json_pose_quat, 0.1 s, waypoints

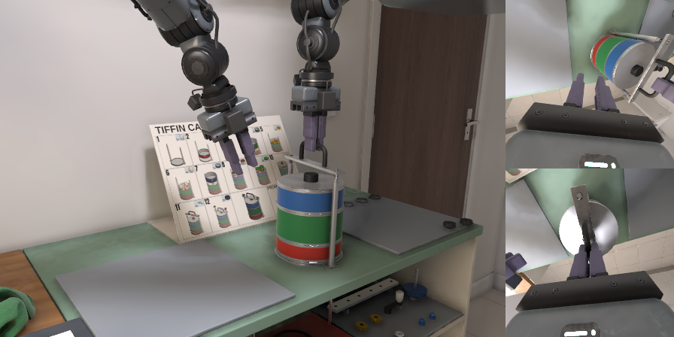R 302 20 247, 0 0 -100, -14 -99 0, 9. L 323 190 223, -5 -37 -93, -13 -92 37, 24. Base. Camera -370 693 414, 78 -59 -23, -60 -80 1
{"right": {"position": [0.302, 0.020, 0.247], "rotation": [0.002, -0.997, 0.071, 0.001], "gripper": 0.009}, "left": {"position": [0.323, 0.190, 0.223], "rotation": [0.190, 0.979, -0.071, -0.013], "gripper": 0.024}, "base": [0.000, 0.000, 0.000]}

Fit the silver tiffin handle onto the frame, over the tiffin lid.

{"right": {"position": [0.302, 0.020, 0.245], "gripper": 0.000}, "left": {"position": [0.322, 0.190, 0.223], "rotation": [0.189, 0.979, -0.071, -0.013]}}
